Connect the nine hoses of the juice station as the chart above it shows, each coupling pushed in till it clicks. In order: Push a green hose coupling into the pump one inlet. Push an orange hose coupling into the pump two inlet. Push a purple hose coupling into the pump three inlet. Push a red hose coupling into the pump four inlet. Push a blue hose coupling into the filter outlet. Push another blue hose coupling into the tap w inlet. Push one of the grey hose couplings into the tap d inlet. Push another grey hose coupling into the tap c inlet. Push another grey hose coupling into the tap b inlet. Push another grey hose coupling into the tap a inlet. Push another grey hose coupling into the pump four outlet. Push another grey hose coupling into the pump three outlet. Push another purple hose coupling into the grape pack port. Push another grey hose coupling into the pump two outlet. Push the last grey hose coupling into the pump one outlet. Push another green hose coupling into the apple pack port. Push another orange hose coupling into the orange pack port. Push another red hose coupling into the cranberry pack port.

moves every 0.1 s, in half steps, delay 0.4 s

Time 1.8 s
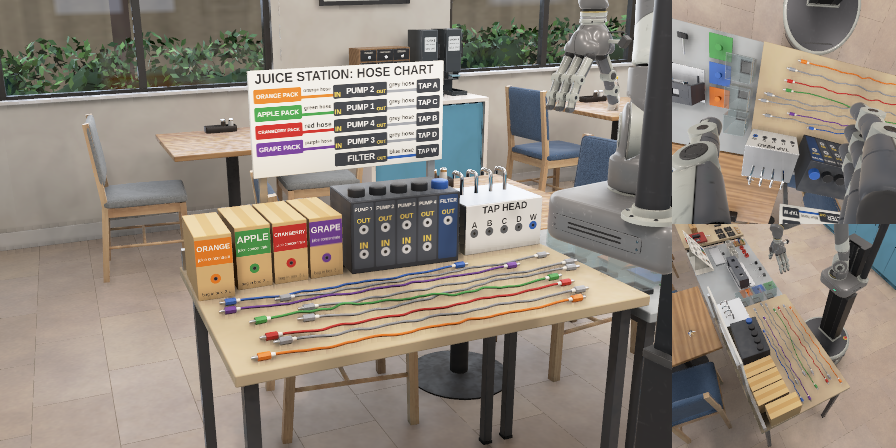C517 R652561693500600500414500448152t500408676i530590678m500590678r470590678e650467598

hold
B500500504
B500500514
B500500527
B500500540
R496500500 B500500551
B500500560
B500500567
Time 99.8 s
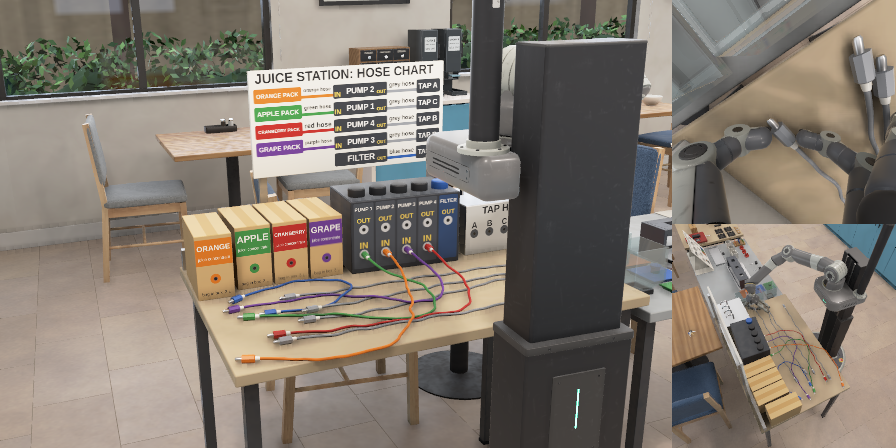C517 R646679745494600495475494403024t500475658i530625657m500524660r470624657e662550670

Rt500516492i500491507m500476486r500493506
Rt500515493i500489508m500479488r500492506
Ri500490508m500478488r500492506
Rt500515493i500491507r500492506
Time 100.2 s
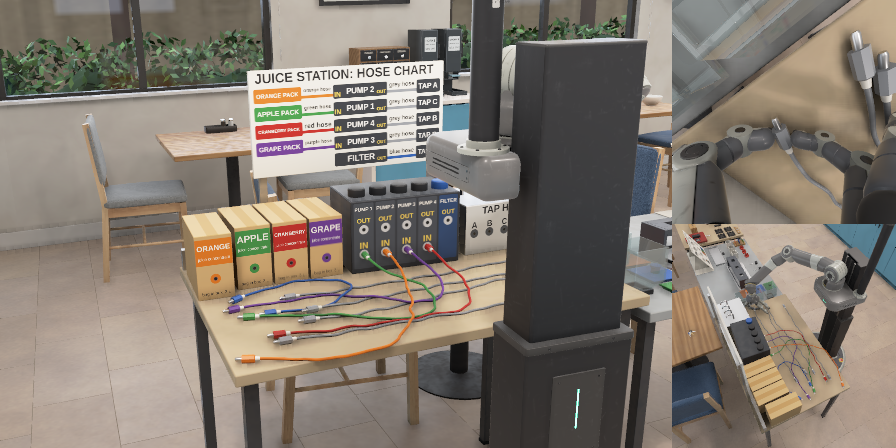C517 R646679745493600496472494404014t500478656i530623658m500515657r470622659e663551670

Rt500515493i500492506m500477487r500492505
R500504504504498500500t500516492m500476486r500493505
hold
hold
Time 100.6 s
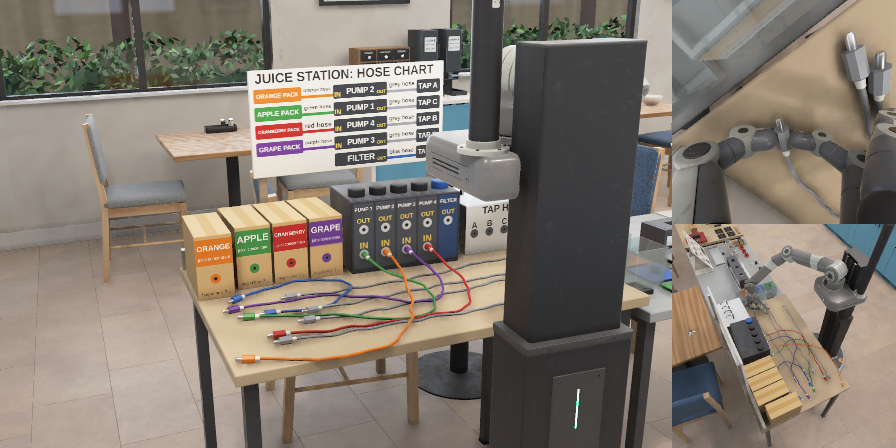C517 R646679744493600494472492404011t500480656i530616664m500515657r470612667e662551670

Rt500516492i500491506m500475485r500501499
R502498502
R502490502
R502478494
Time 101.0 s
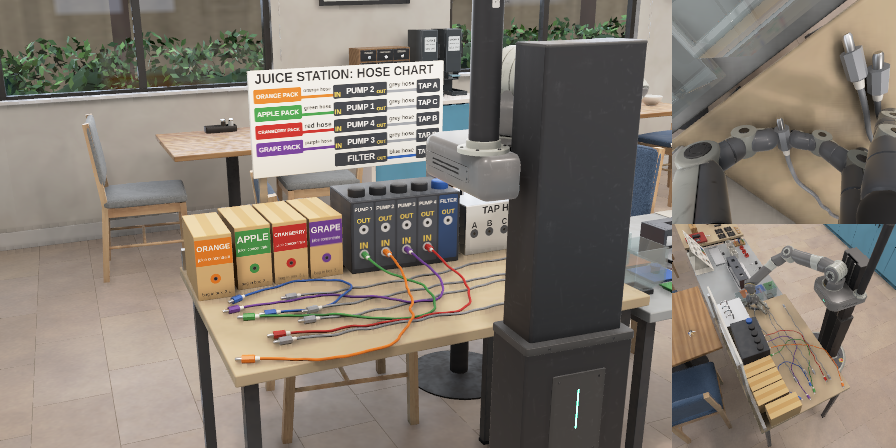C517 R646679744493600493473492404010t500481656i530616664m500515658r470607671e662551670

R504468476502500500500i500492505m500474485
R505466454498500500500i500492505
R503474432494500500500e535462462
R502482420494500500500i500495503e537464458
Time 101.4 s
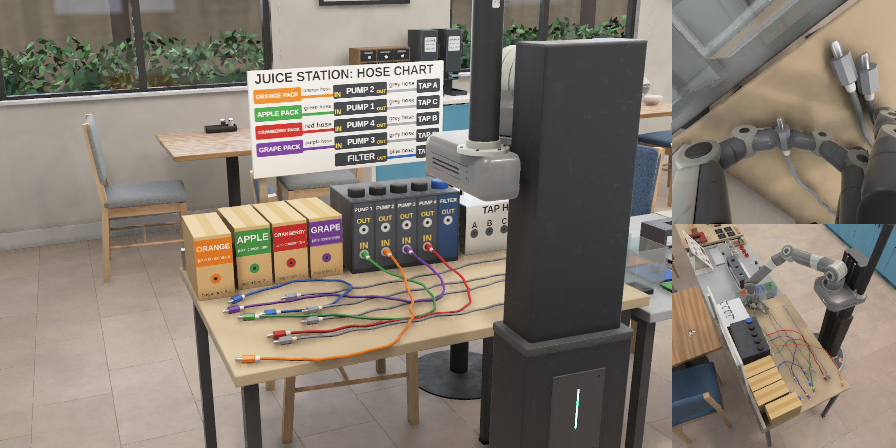C517 R646677744493600494473493404010t500482657i530611668m500515658r470603673e662550670

R504484418492500499500e531464458
R504488418492500499500
R502500420492500499500
R501508424492500501500
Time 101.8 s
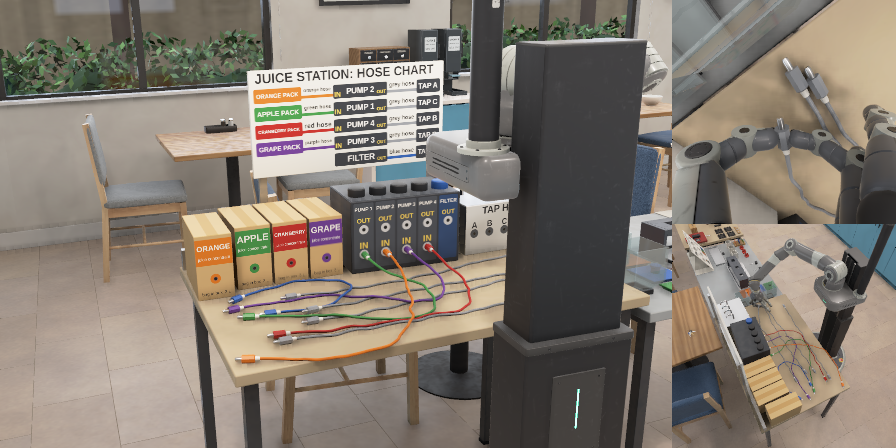C517 R647671732494600492472491404010t500481657i530603673m500515659r470603673e669541664

R503512424492498501500e518492471
R505514428492498499500e516500475
R507516434492500499500e514500477
R504518448e509504485
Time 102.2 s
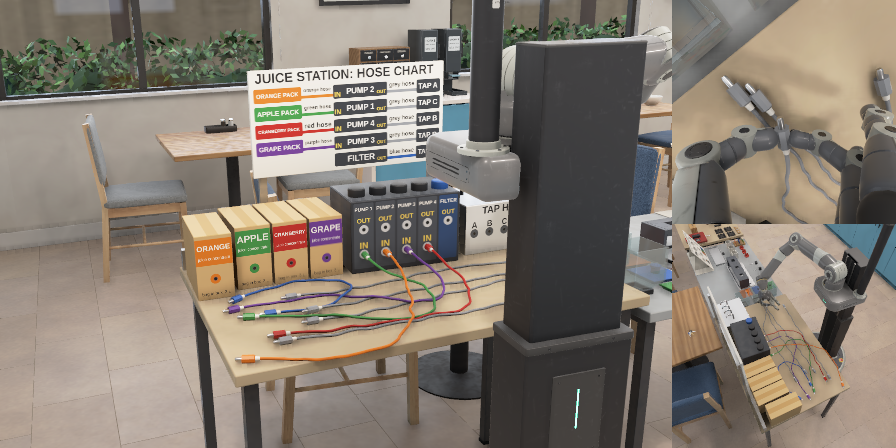C517 R647670712494599487473486405010t500481657i530601674m500515659r470603673e676533654

R502522470496500500500e505508492
R499522486e500516502
R498516496
R498510500
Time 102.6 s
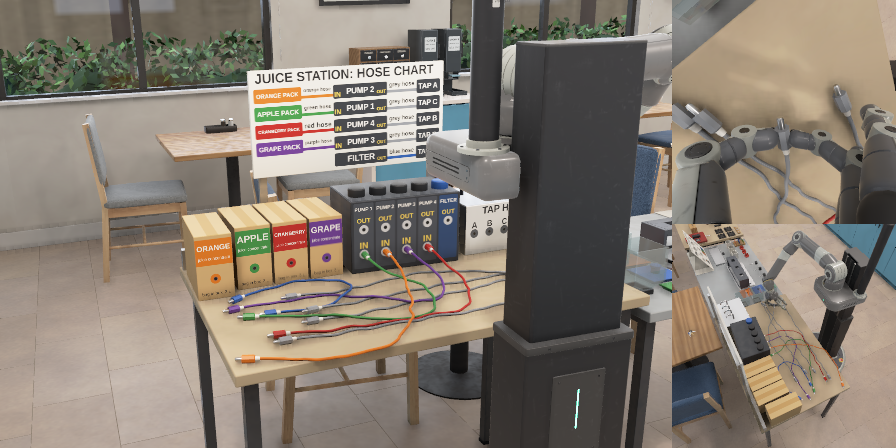C517 R648673698494598483473482405010t500481657i530601674m500515659r470603673e679533649

hold
hold
hold
Rt500509495m500485492r500503498
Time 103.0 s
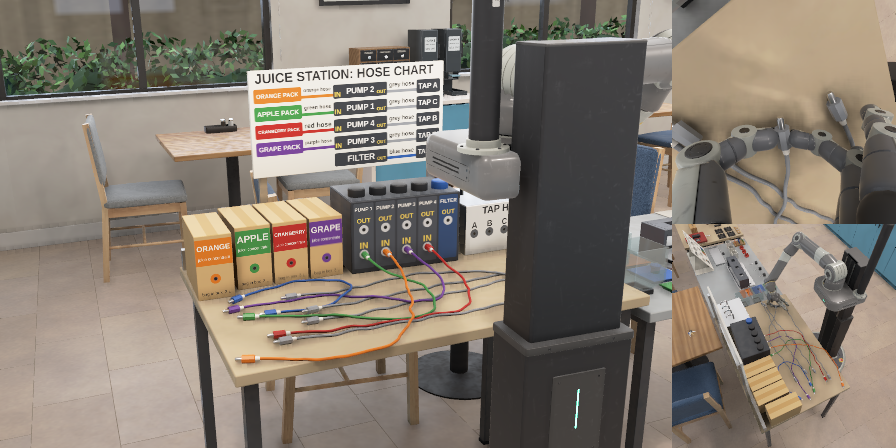C517 R648677696494598482473481406010t500481657i530601674m500515659r470603673e679536649

Rt500501500m500498500r500501500
Rt500499500m500501500
Rt500498500m500502500
Rt500496499m500502499r500500501
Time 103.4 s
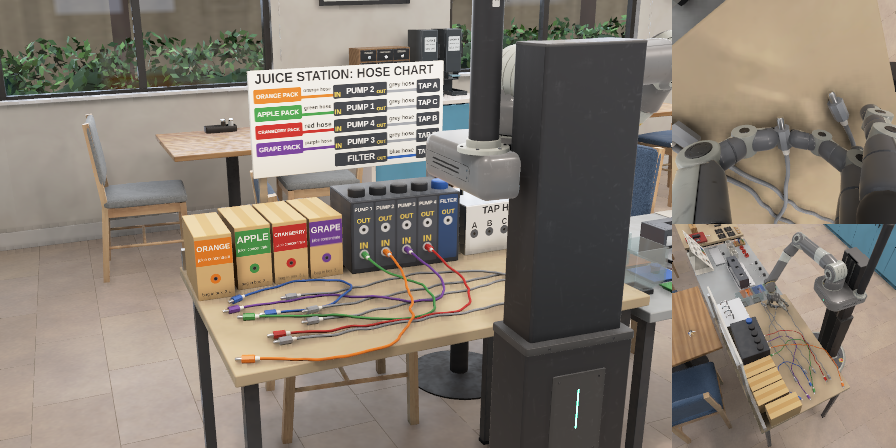C517 R648677696495598482473481406010t500481657i530601674m500515659r470603674e679536649

Rt500494500i500506497m500506499r500505497
Rt500496500i500513491m500506500r500513491
Ri500512492r500513491
Ri500507495r500508494
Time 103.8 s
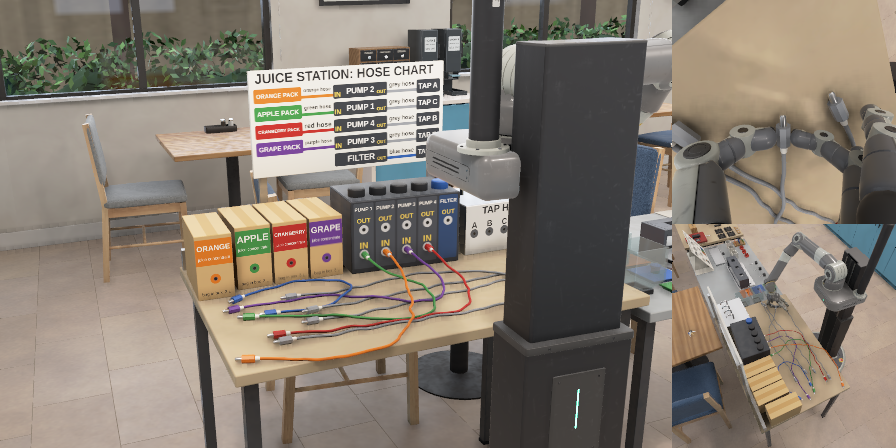C517 R648677696495598482473481406015t500479657i530601674m500517660r470603673e679536649

Rt500499501i500515488r500506495
Rm500500501r500507494
Ri500509493r500508493
Ri500505496
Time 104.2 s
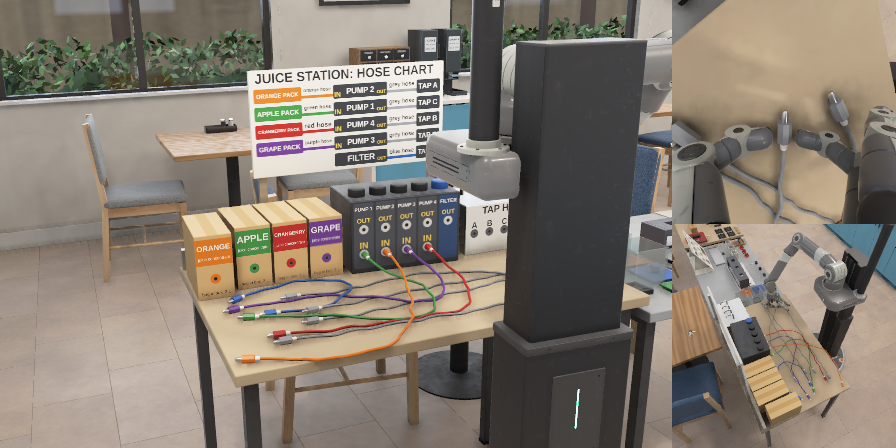C517 R648677696495598482473481406025t500475657i530610669m500523659r470615665e679536649

Ri500504497
hold
R500496500r500501499
R500488500
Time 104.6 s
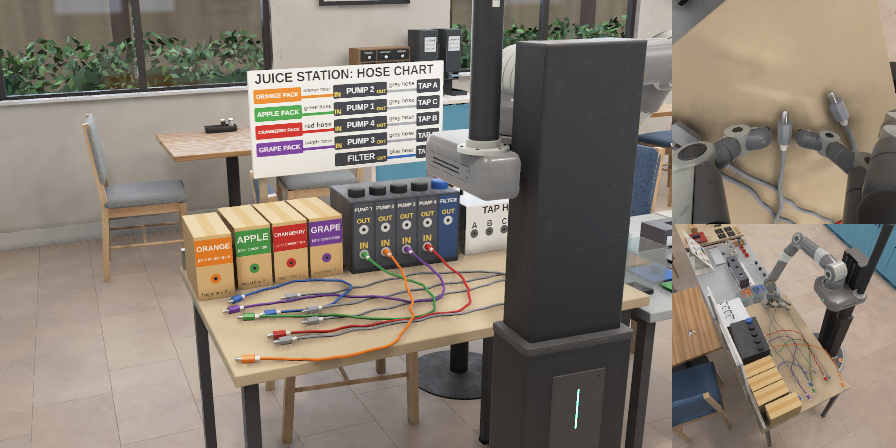C517 R648677696495598482473481406026t500474658i530622660m500523660r470622659e679536649

R498478500
R492466497
R480456495500498500500t500501499m500498499
R463450491500494500500t500503499i500497503m500495498r500497503e498458494
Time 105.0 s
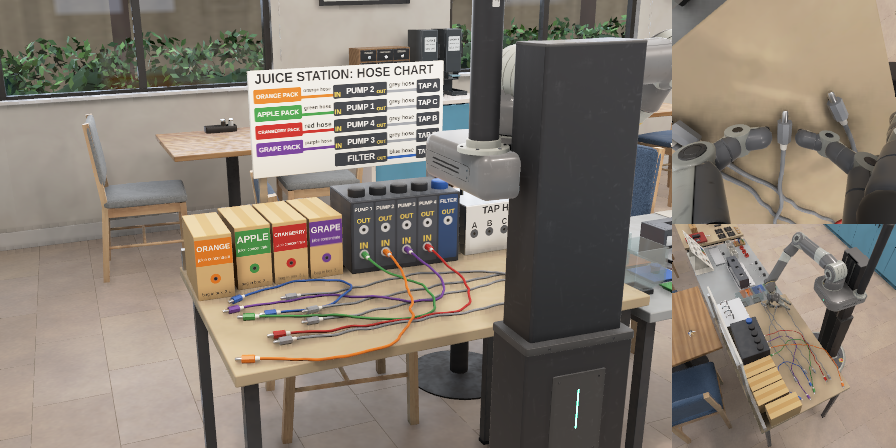C517 R648676696495598482473481406026t500474658i530624657m500523660r470624657e679535649

R445446486502492502500t500501499i500501500m500498499r500500501e496460496
R431448481502492502500t500503499i500497503m500496498r500497503e492458501
R421450478502490500500t500501500i500501499m500501501r500501499e485460511
R411454476500488502500e483466517
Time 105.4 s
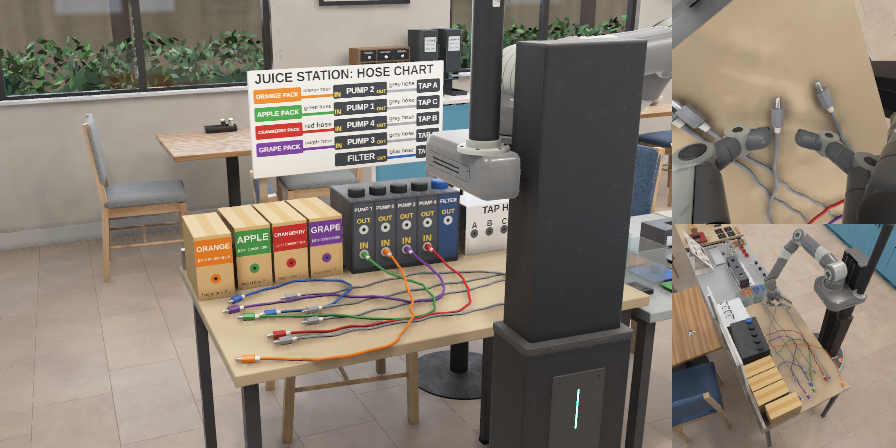C517 R643667695495598482475481405023t500475657i530624657m500521659r470624657e678527648

R407456476500488502500t500500501e481470521
R407456476502488502500i500502498e478472523
R407456476502486502500e476476526
R407458476502486502500m500501500e472480530
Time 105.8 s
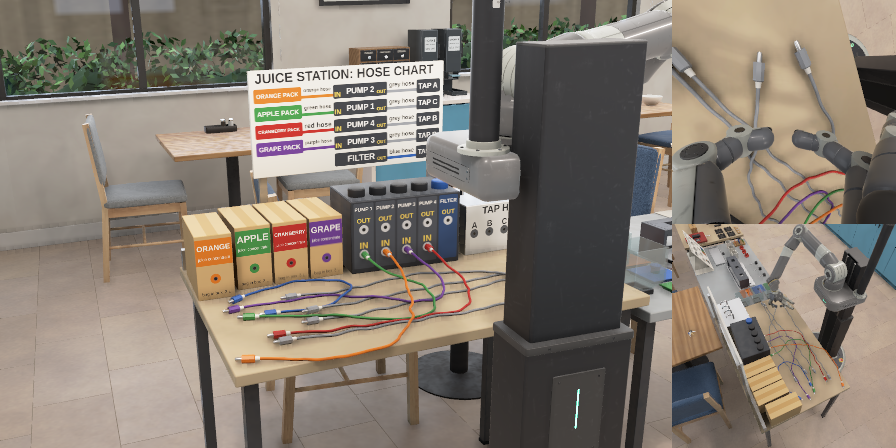C517 R629657691496599484481483403020t500476657i530623659m500520659r470623659e677520649

R405462475502488502500i500503497e470484534
R405466475500488504500e467490538
R405472477500486504500e463498546
R403482477502484502500e456506553
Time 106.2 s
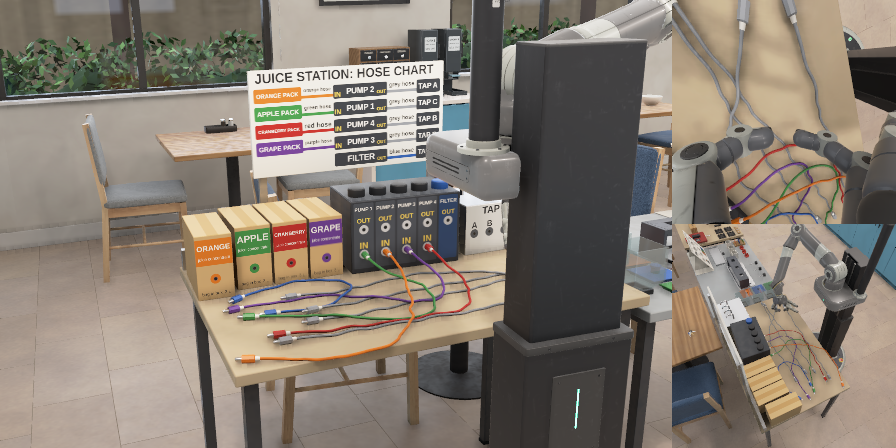C517 R606646685497599485493485401021t500476658i530622659m500521660r470623659e670512656

R401490475502484502500e450514559
R398494475502484504500e444518560
R398496475502484504500e436522562
R398500475502482504500e430526561
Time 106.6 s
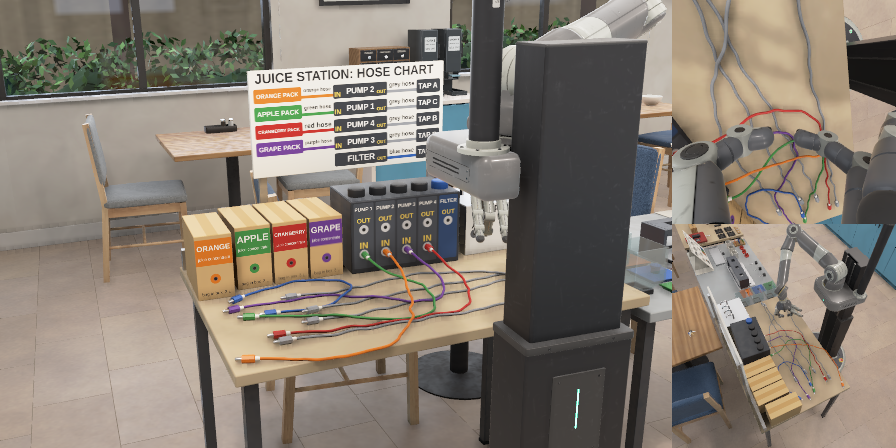C517 R587640681496599486502486401022t500476658i530623659m500522660r470623659e664510663

R399502475504482504500e422526559
R400502473504484504500e418526554
R399500475502484504500e414526548
R399502477502482504500e411526544
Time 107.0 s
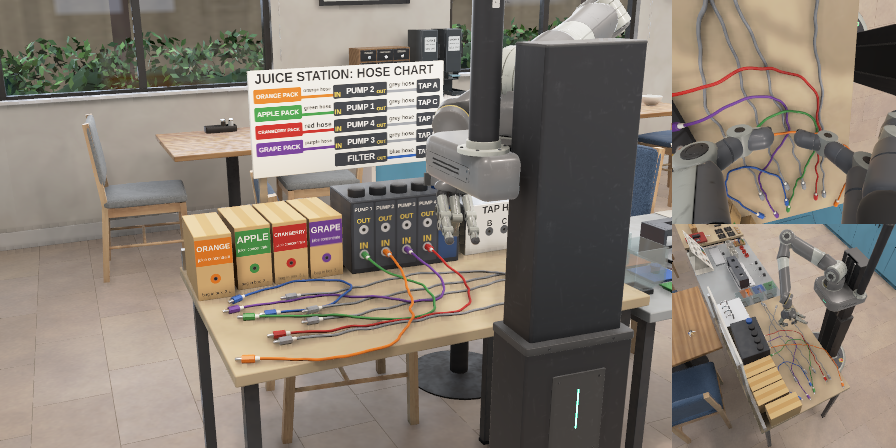C517 R565639675496599487514488402022t500476658i530623659m500522660r470623659e651514677

R401502477502482504500e407524538
R404500473502484504500e406522530
R404498471502484504500e406522524
R404502473502484504500e408522520
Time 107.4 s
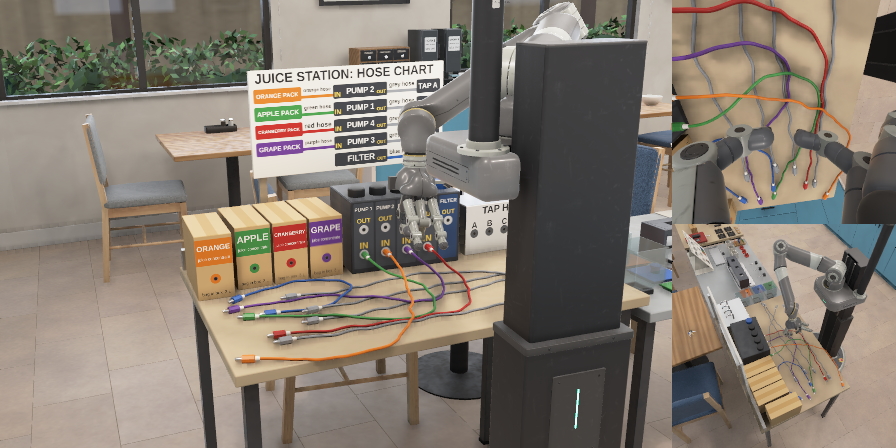C517 R539640669496599488529490405022t500476658i530622659m500522660r470623659e626521692

R405508475502486504500e407524514
R409516478502488504500e411528508
R413524478502490504500e412532502
R419530478502492504500e420536498
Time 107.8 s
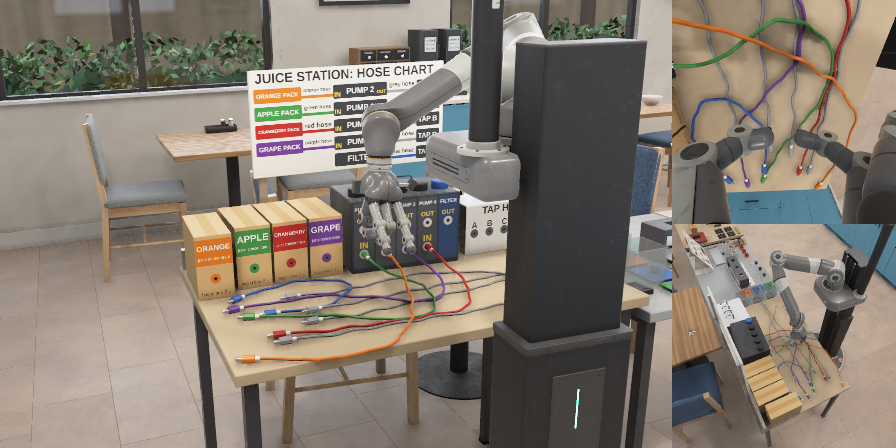C517 R520640664495599489540492409022t500476658i530622659m500522660r470623659e610525697

R421534478500494502500e422538495
R421534478500494502500
R423534479502494504500
R425534479502494504500e433536483
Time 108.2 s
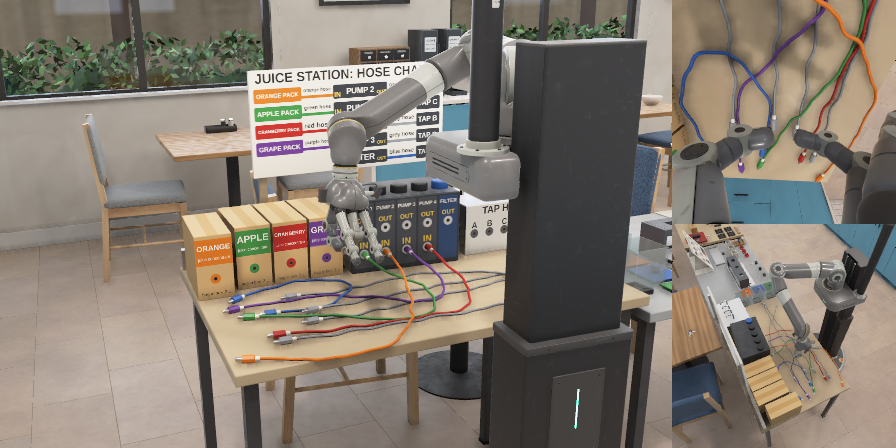C517 R498645658494599489549494413022t500476658i530622659m500522660r470623659e584533699

R425534481502494502500e433540479
R425532483502494502500e434536475
R433530485500494504500
R447528486500496504500
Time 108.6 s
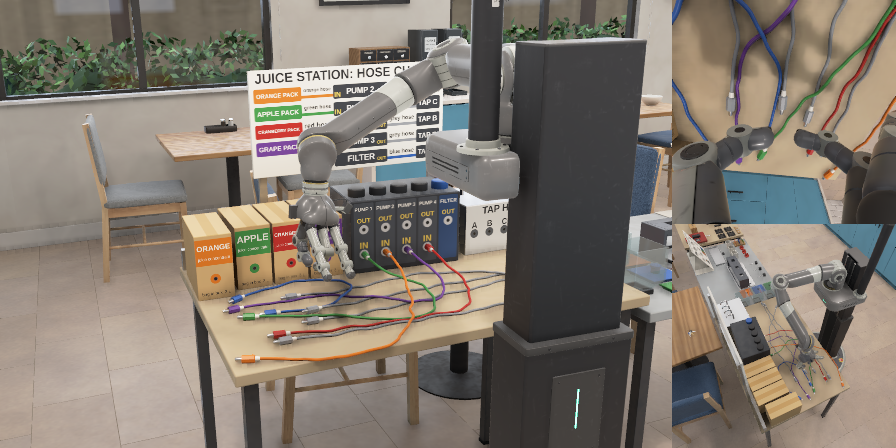C517 R483652654494599489552494415022t500476658i530622659m500522660r470623659e571538696

R463520491502496502500
R474512496
R484506499
R496502500500500502500
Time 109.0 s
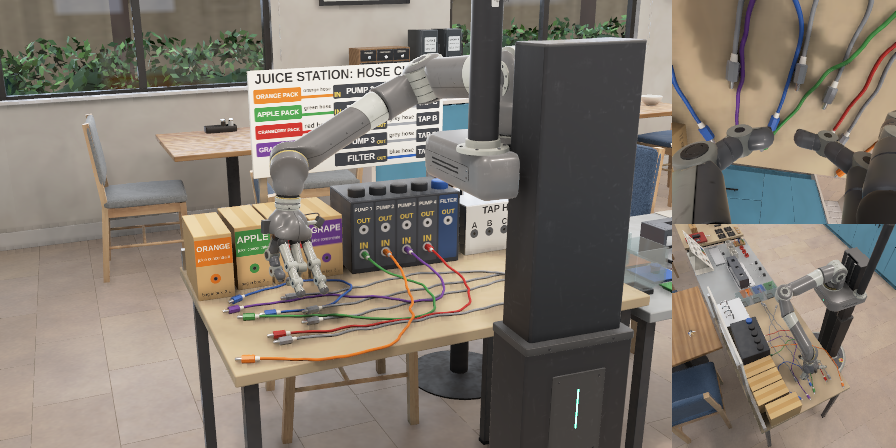C517 R467659650493599489556494417022t500476658i530622659m500522660r470623659e556547691

hold
hold
hold
R500512500500498500500
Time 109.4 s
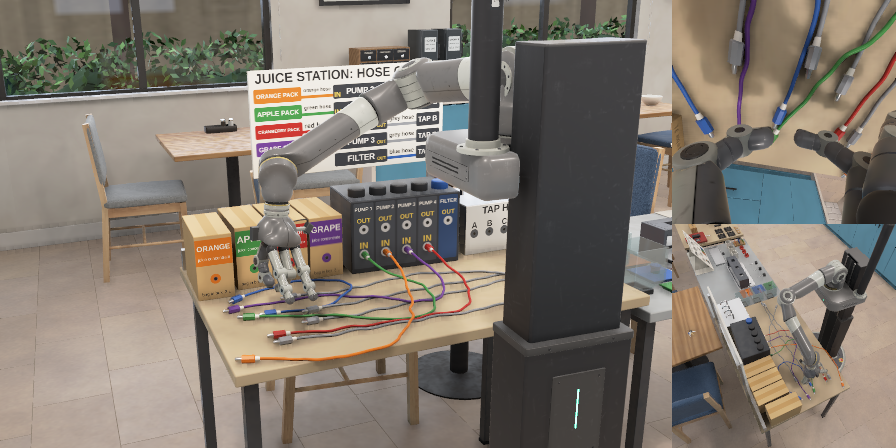C517 R462662649493599489557495418022t500476658i530622659m500522660r470623659e550549688

R500528502e498526496
R502546502500496500500
R506558502500494500500
R504556500
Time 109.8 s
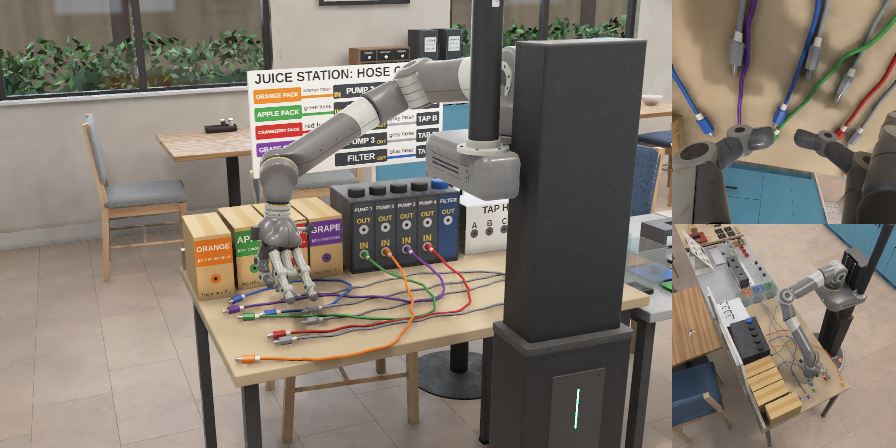C517 R462663649493599489558495418022t500476658i530622659m500522660r470623659e550550688

R502548498
R500532498e500526494
R500518500500500502500e504518498
hold
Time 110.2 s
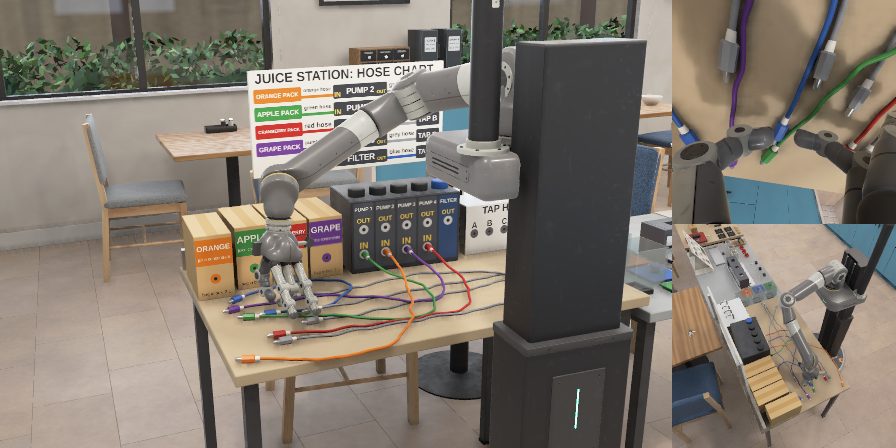C517 R463674650493599489560495420022t500476658i530622659m500522660r470623659e548557686

hold
Rt500505500i500502498m500497501
Rm500501502
Rt500505500m500501501
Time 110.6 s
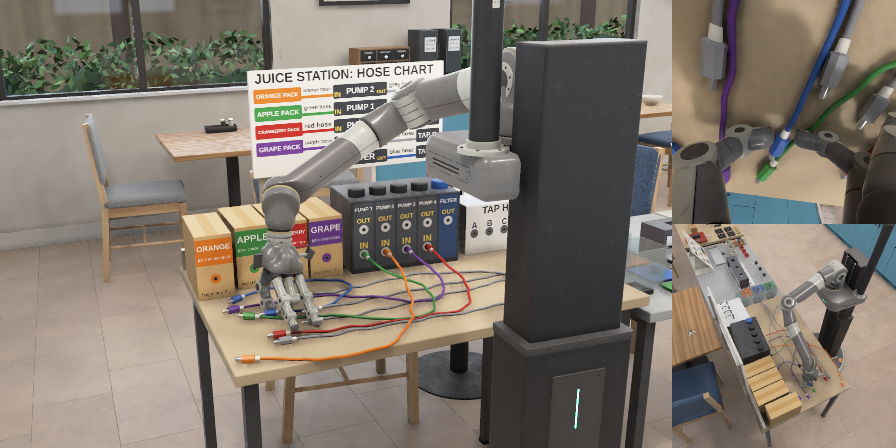C517 R463678649493599488560495420022t500476658i530622659m500522659r470623659e548561685

R500506502t500504500
Rm500501501
Rt500503500m500501502
Rt500500499m500499501
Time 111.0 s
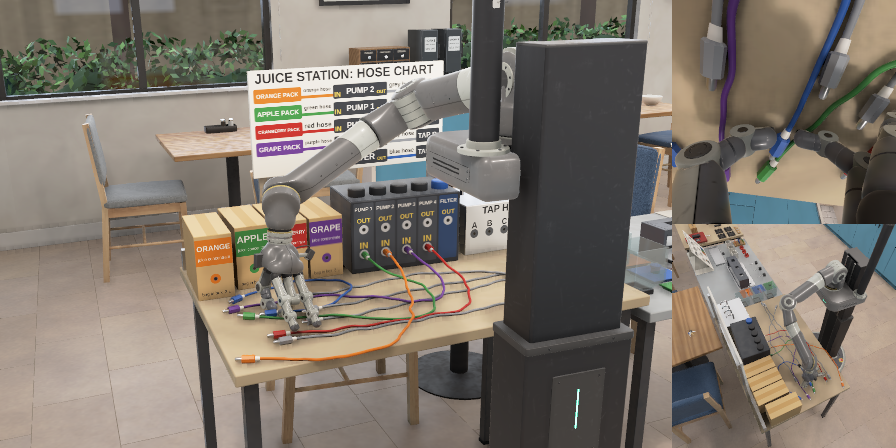C517 R463678649493599488560495420018t500480658i530622660m500522659r470623659e549561685

Rt500505497i500500499m500490497r500499501
Rt500510493i500497502m500481491r500496504
Rt500514491i500494505m500475487r500492506
Rt500514492i500494504m500477488r500491507
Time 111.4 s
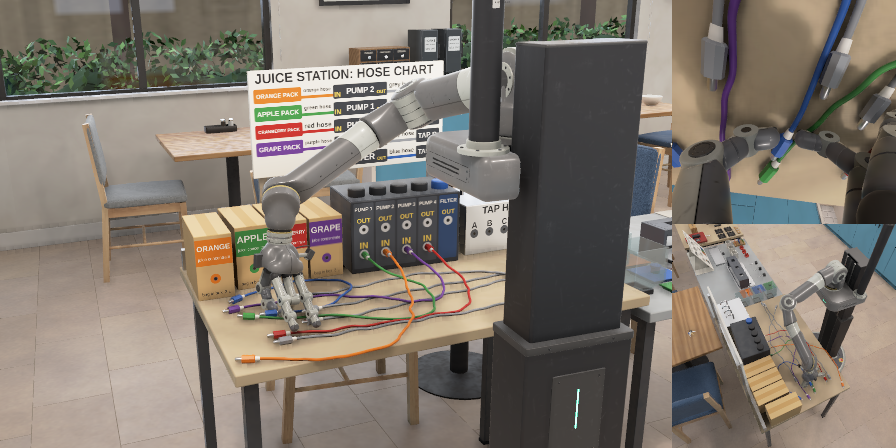C517 R463678650493599488560495420016t500483658i530621660m500523659r470623659e548561685

Rt500514492i500494505r500492506
Rt500515491i500493505m500477487r500492506
Rt500515491i500492505m500476486r500492505
Ri500492505r500492505
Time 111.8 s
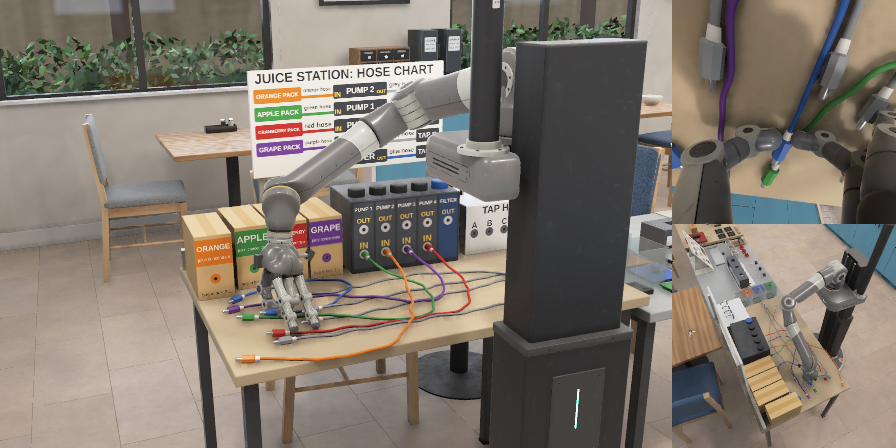C517 R463679649493599488560495420009t500485656i530616664m500518657r470618663e548561685

Rt500515491i500492505r500492505
Rt500516490i500492505r500492505
hold
Ri500492505m500475485r500492505
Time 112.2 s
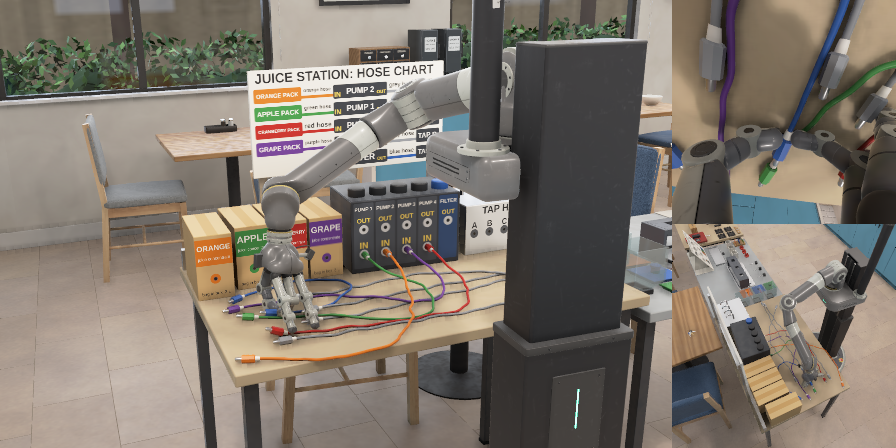C517 R463678649494599488560494420008t500486657i530613666m500518658r470611667e548561685

hold
hold
Ri500492505r500492505
hold
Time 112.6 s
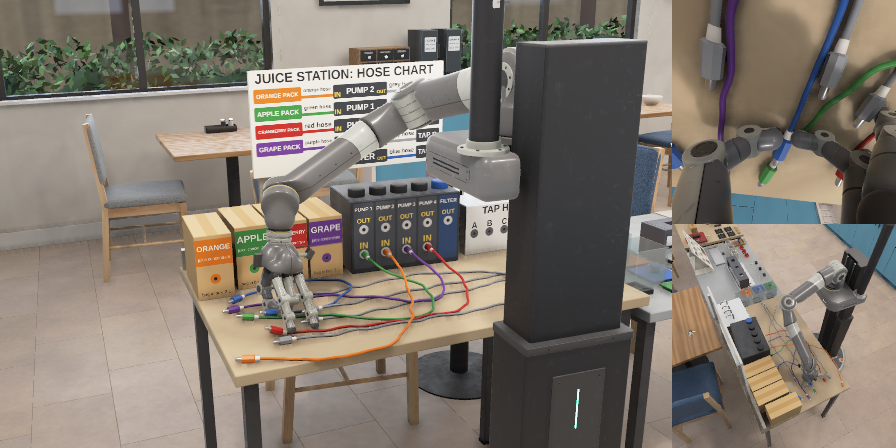C517 R463678649494599487560493420008t500486657i530612667m500518659r470610669e548561685

hold
R498500502
R498490502
R500476504i500492505m500474485
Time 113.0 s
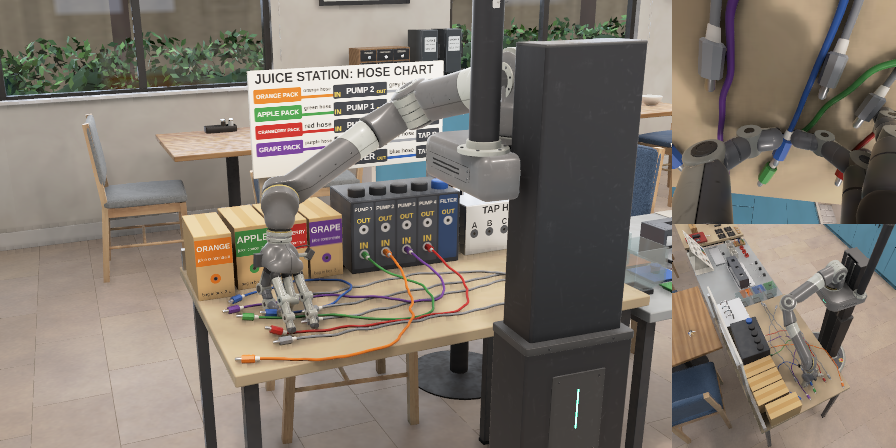C517 R463678649494599487560493421008t500486657i530611668m500518659r470609669e548561685

R506462504504502502500t500516490i500492505r500495503
R514442505502506500500e519460517
R524428506502510500500e529454522
R532422508500516500500e538452525
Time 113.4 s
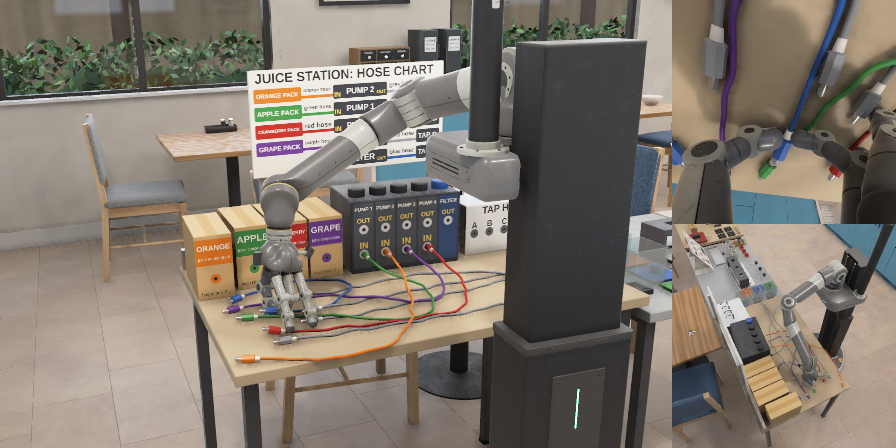C517 R463677649494599488560494420008t500486657i530606671m500518659r470605672e548560685

R541420509500520498500e546450525
R549418511500522498500
R557422514498524496500
R565428517498526496500e569452521
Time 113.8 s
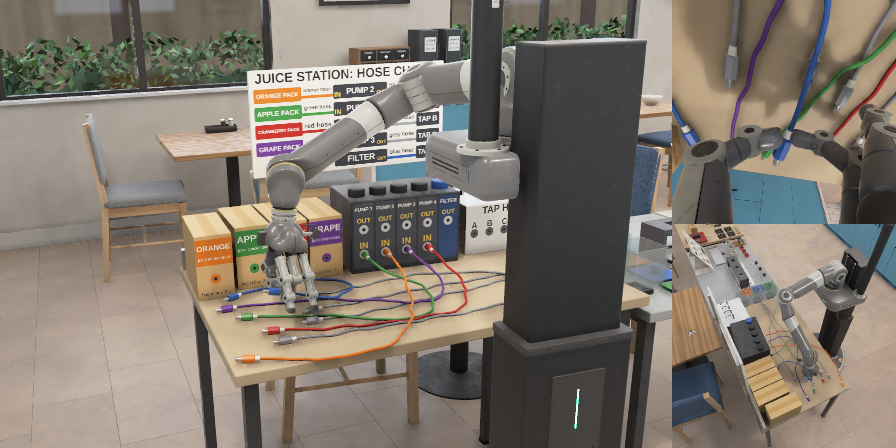C517 R466663651492599490556496417007t500486658i530599675m500517660r470601674e553551689

R571434519498526496500e579456520
R577446519498526498500e579460514
R583460522498526496500e587466512
R591474524498528496500e592478506
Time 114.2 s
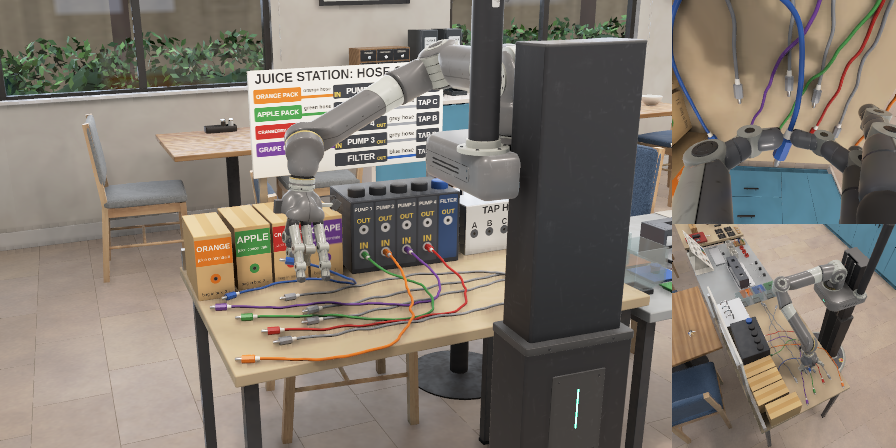C517 R478646653491599491540495408007t500487657i530599675m500517660r470601674e565539695

R596482529498528496500e604478503
R600488529498528496500e608482498
R598490531498528498500t500517489i500501499m500473483r500499500e603480487
R598492531498528498500e606480479
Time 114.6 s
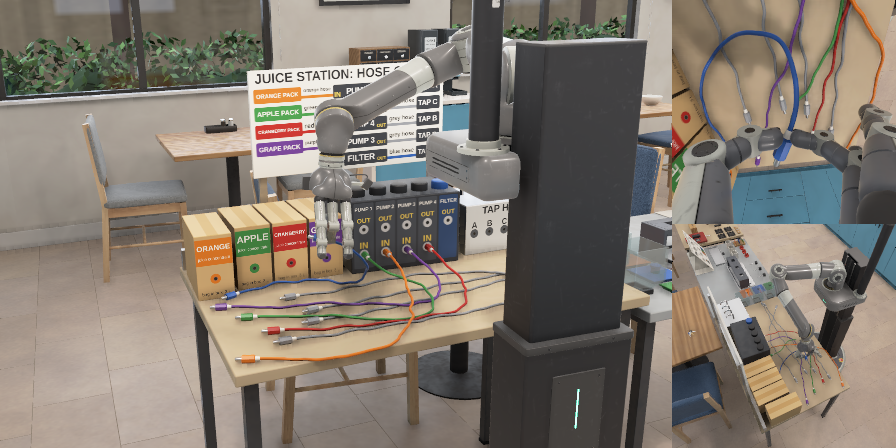C517 R496635658491599492520494402007t500487657i530599675m500517660r470601674e584530698

R598490531498528496500i500500499m500476485r500499500e604482473
R598488531498530496500t500516490i500498501r500497501e607480467
R598488531498530496500i500496501m500477486e605478459
R596492531498528498500i500496502r500496501e600480451
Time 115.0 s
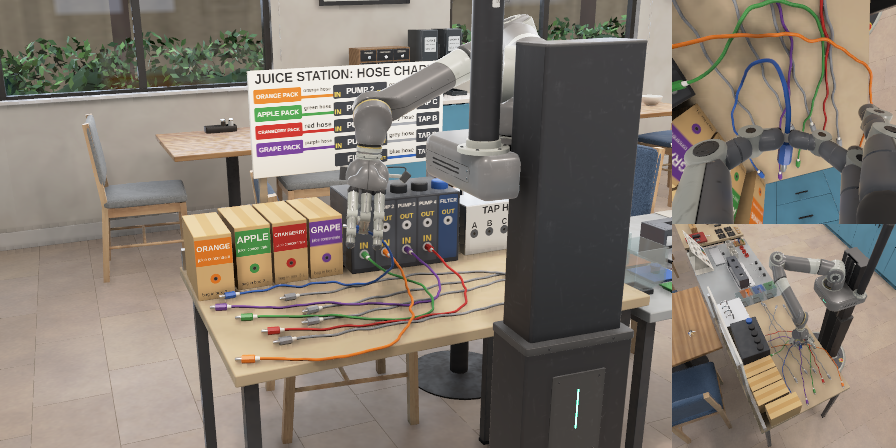C517 R517632665490599493498493400000t500489656i530599675m500513657r470600674e608526697

R594498533498528498500e592484446
R592504536498530496500e584488446
R590510538498530496500t500516489m500475484e576492445
R587516544498530498500e572496443
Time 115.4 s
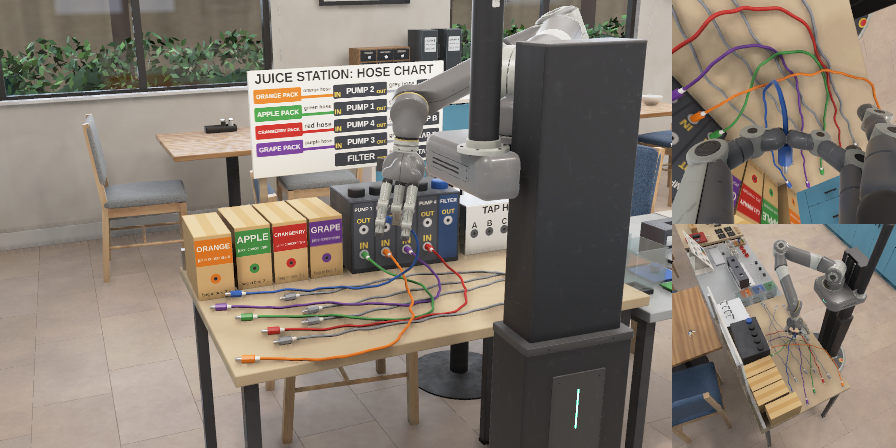C517 R539629671490599494476492403000t500490657i530596676m500513658r470597675e633522690

R587520550498532498500e564500444
R585524552498532498500e554506450
R579526552498530498500e547510455
R566526555498530498500e530514470
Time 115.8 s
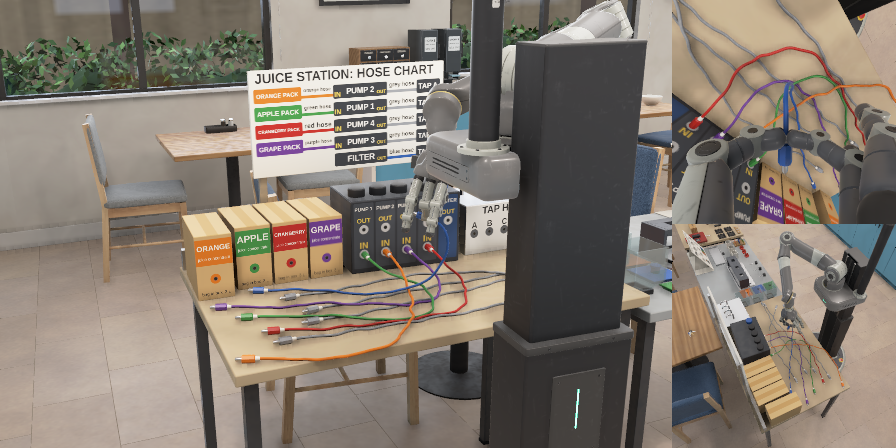C517 R562631681490599495452491413000t500490658i530595676m500513659r470594676e657519673

R552524562498532498500e519518483
R533526570500530498500e506524500
R515526575500528498500e489528519
R497526574500522498500e476530532
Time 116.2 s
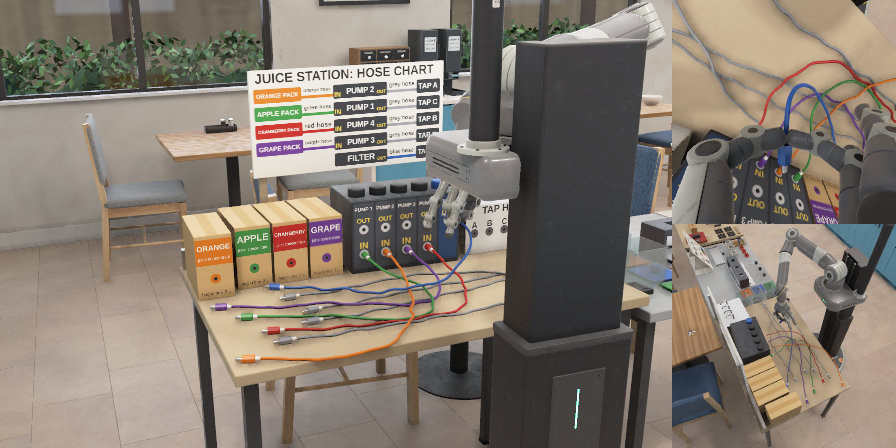C517 R578636691490599495434490425000t500490658i530595676m500513659r470594676e666521665

R487524569500518498500e471530536
R484522561500512500500e474528532
R484522551500508500500e472524530
R489520537e481520521
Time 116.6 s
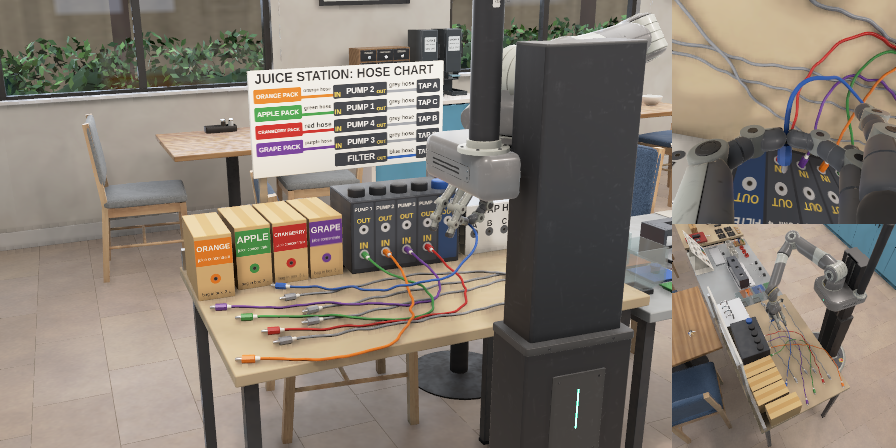C517 R584643709490599496418490443000t500490658i530595676m500513659r470594676e666528666

R492514526
R495510516
R497508508
R500502506502500500500
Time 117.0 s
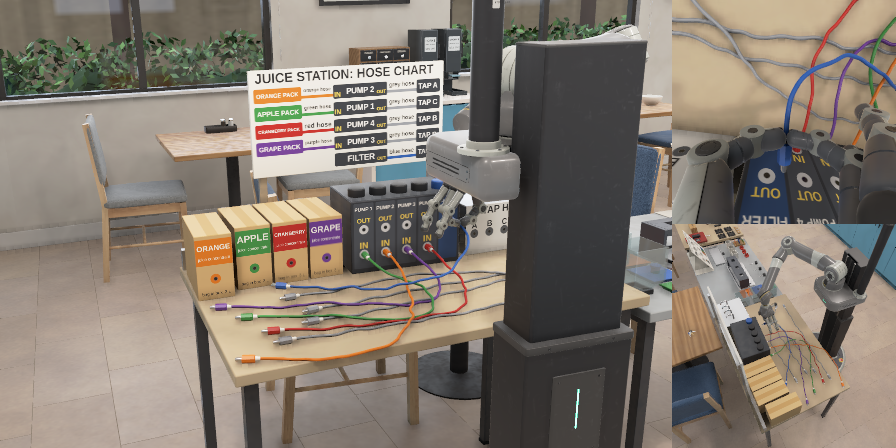C517 R581647720490599496414489449000t500490658i530595676m500513659r470594676e661533672

hold
hold
hold
hold
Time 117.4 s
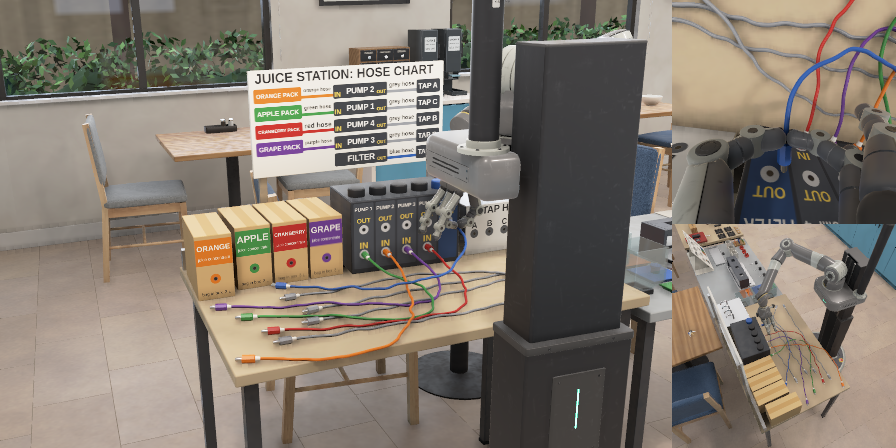C517 R580649723490599497414490449000t500490658i530595676m500513659r470594676e658535674

hold
hold
R500502502498508500500
R502504504498518500500
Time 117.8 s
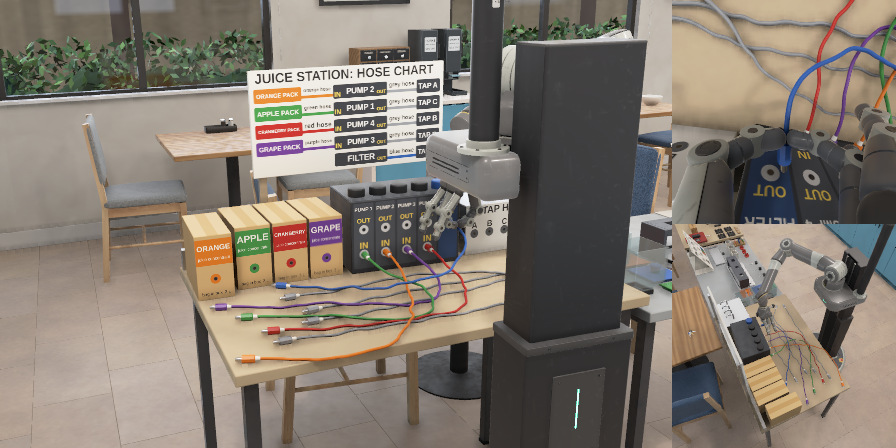C517 R580649723490599497414490449000t500490658i530595676m500513659r470594676e659535674

R504504506498524500500
R503504508498526500500
R499504508498518500500
R497506510498508498500
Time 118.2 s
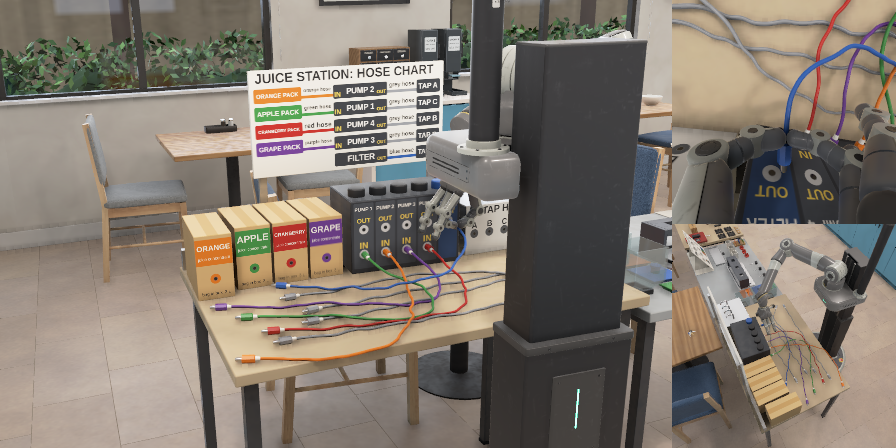C517 R580650723490599497412489453000t500490658i530595676m500513659r470594676e659535674

R495506510e498514504
R495504508500500500500e500514502
R499500508e500502502
R497496510502498500500e500494500
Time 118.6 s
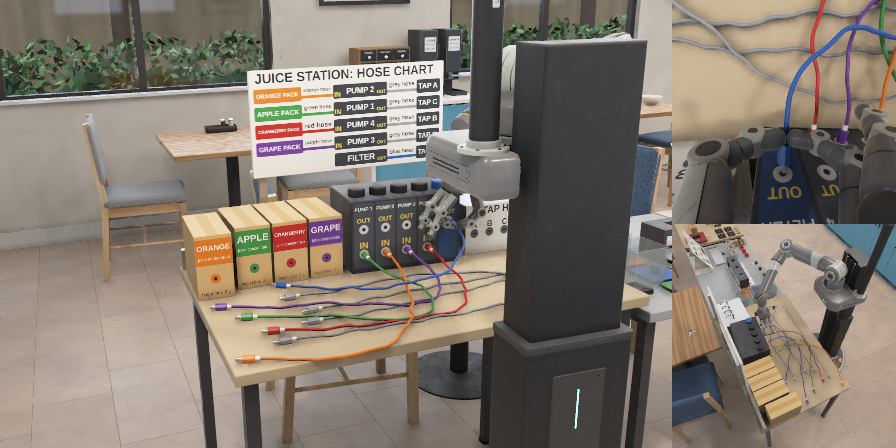C517 R580651725490599497406489468000t500490658i530595676m500513659r470594676e658537675

R497492512504494500500
R497490512504492500500
R495488514504494502500
R493488514504494502500
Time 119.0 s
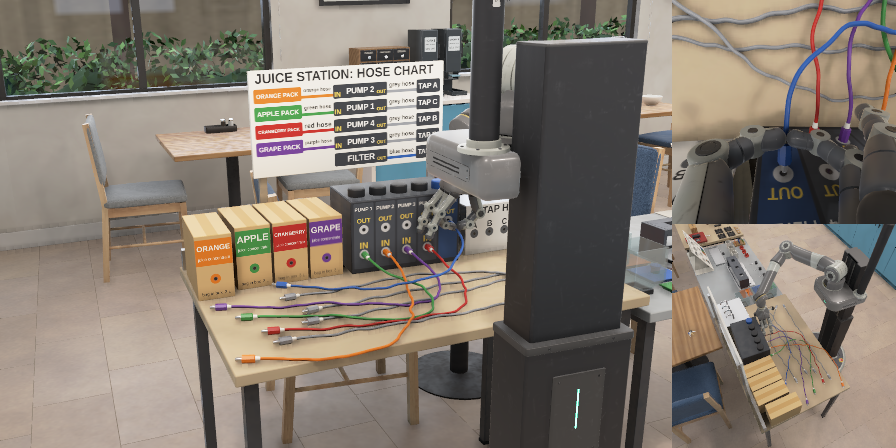C517 R580651726490599496406489468000t500490658i530595676m500513659r470594676e657539675

R493488514504494502500t500517488
R493490516504494500500
R493492516504496500500
hold
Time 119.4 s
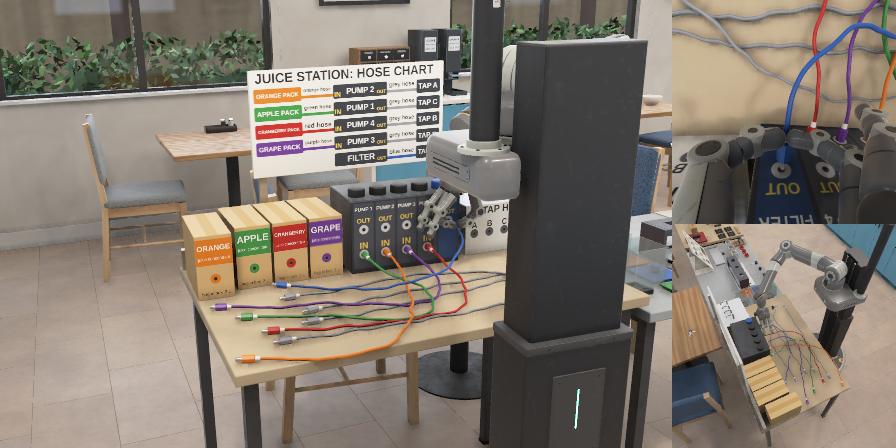C517 R580650726489599498407489464000t500490658i530595676m500513659r470594676e658538675

hold
hold
R495496510
R498496504
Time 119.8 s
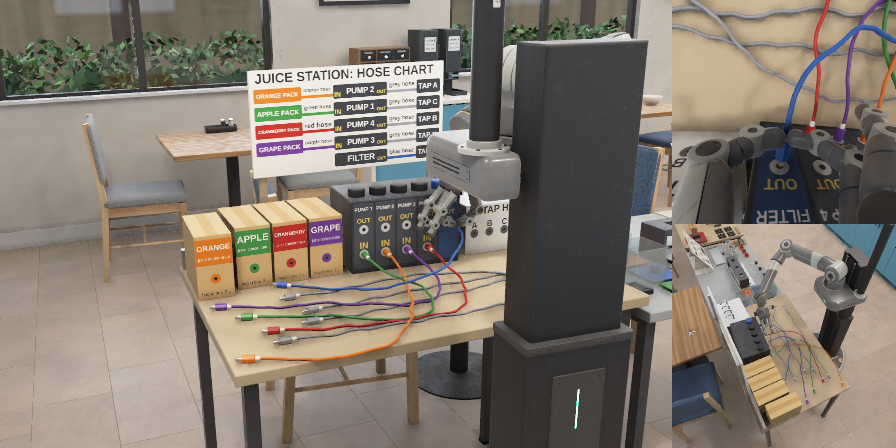C517 R580649726489599498408489461001t500489658i530595676m500513660r470594676e658537675

R500496494
R503496486
R507500482
R507500486
